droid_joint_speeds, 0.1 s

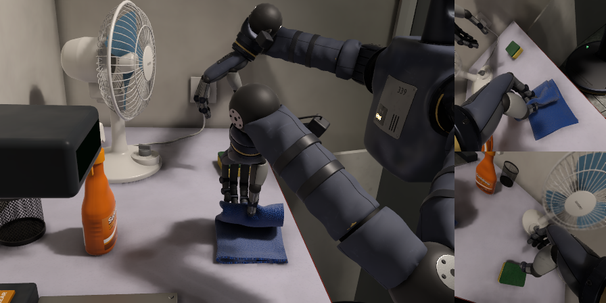R joints 98 33 -77 116 -110 98 -101, 493 -73 170, -7 -1 -100, 100 -1 -7, 45, tips 15 17 124, 21 77 125, 4 77 125, -13 77 122, -28 79 109. L joints 53 44 -37 110 92 -98 -37, 453 183 72, 0 12 -99, 5 99 12, 4, tips 15 -33 125, 23 -51 126, 5 -52 125, -13 -47 121, -27 -49 110. Torso joints 609. Camera 566 797 434, -10 -92 -38, -100 9 4

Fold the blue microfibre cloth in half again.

[0.00, 0.00, 0.00, 0.00, 0.00, 0.00, 0.00, 0.53, 0.000, 0.000, 0.000, 0.000, 0.000, 0.000, 0.000, 0.000, 0.000, 0.000, 0.000, 0.000, 0.000, 0.000, 0.000, -0.18, 0.09, -0.02, -0.01, -0.08, 0.09, -0.31, 1.00, 0.000, 0.000, 0.000, 0.000, 0.000, 0.000, 0.000, 0.000, 0.000, 0.000, 0.000, 0.000, 0.000, 0.000, 0.000, 0.000]
